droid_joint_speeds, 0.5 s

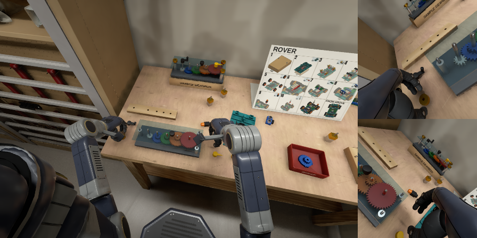R joints -54 8 32 112 -8 -81 5, 434 -54 108, 0 0 -100, 97 26 0, 34, tips 15 23 124, 23 71 125, 6 71 125, -10 40 66, -21 39 60. L joints 92 -2 -56 104 21 -72 -38, 412 346 33, 0 0 -100, -100 1 0, 34, tips 15 -23 125, 24 -71 125, 6 -72 126, -10 -40 66, -21 -39 60. Torso joints 655. Base. Head 12 55. Camera 103 16 685, 56 12 -82, 21 -98 0

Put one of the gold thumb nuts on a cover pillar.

[0.32, -0.31, 0.23, 0.11, 0.58, 0.12, -0.57, 0.65, 0.000, 0.000, 0.000, 0.000, 0.000, 0.000, 0.000, 0.000, 0.000, 0.000, 0.000, 0.000, 0.000, 0.000, 0.000, 0.00, 0.00, 0.00, 0.00, 0.00, 0.00, 0.00, 0.65, 0.000, 0.000, 0.000, 0.000, 0.000, 0.000, 0.000, 0.000, 0.000, 0.000, 0.000, 0.000, 0.000, 0.000, 0.000, 0.000, 0.000, 0.000, 0.000, 0.00, 0.00]
